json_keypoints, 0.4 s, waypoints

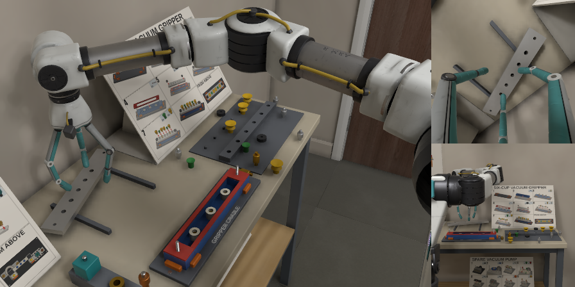R 755 -103 55, -1 1 -100, 96 26 -1, 80, tips 0 -46 200, 40 23 200, -40 23 200. Base. Camera 149 383 659, 39 -71 -59, -88 -47 -2
{"arm": {"points": [756.9, -103.7, 175.3, 707.2, -116.1, 55.8, 803.3, -90.0, 54.7], "thumb": [0.0, -46.3, 200.1], "index": [40.2, 23.0, 199.8], "middle": [-39.7, 23.2, 199.6]}, "base": [0.0, 0.0, 0.000]}

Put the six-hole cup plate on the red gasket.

{"arm": {"points": [788.7, -95.7, 164.0, 740.6, -109.8, 44.1, 835.9, -80.4, 43.9], "thumb": [0.0, -46.9, 200.1], "index": [40.1, 23.5, 199.8], "middle": [-40.0, 23.2, 199.6]}, "base": [0.0, 0.2, 0.000]}
